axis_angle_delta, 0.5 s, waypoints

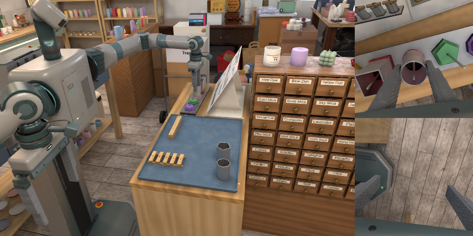R 305 -471 238, 0 0 -100, 0 -100 0, 128. L 517 559 81, 0 0 -100, -25 -97 0, 46. Camera 703 -872 715, -18 85 -50, 98 18 -6

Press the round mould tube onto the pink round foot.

right position: 0.1 0.1 0.0; rotation: -0.83 -0.04 0.56 0.1
left position: 0.0 0.1 0.4; rotation: 0.49 0.84 -0.23 0.1; gripper: 3.6
